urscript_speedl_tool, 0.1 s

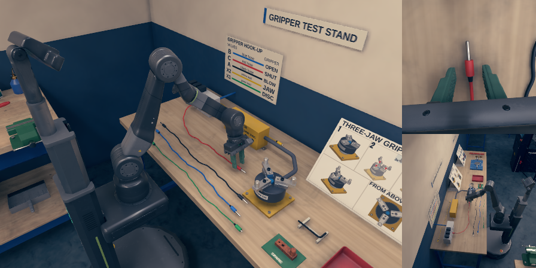R 153 873 976, 13 98 -15, -75 0 -66, 39. Base. Camera 1764, -1 59 81, 100 2 0

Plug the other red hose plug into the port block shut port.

speedl(in_tool([0.003, 0.005, 0.044, 0.00, 0.00, 0.00]), a=5)
rq_move(191)
set_base([0.000, 0.000, 0.00])
